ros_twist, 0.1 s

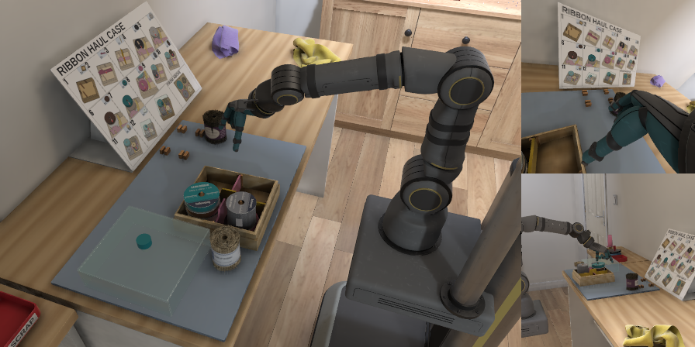R 505 41 139, 30 29 -91, 69 -72 -1, 54, tips 12 -7 104, 12 84 105, 5 37 62. Base. Camera 180 770 749, 24 -70 -67, -95 -32 0

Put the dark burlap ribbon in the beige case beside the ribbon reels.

twist: {linear: {x: 0.116, y: -0.203, z: -0.004}, angular: {x: -0.02, y: -0.03, z: -0.08}}
gripper: {position: 0.055}
thumb: {thumb_x: 0.000, thumb_y: 0.000, thumb_z: 0.000}
index: {index_x: 0.000, index_y: 0.000, index_z: 0.000}
middle: {middle_x: 0.000, middle_y: 0.000, middle_z: 0.000}
cmd_vel: {linear: {x: 0.000, y: 0.000}, angular: {z: 0.00}}
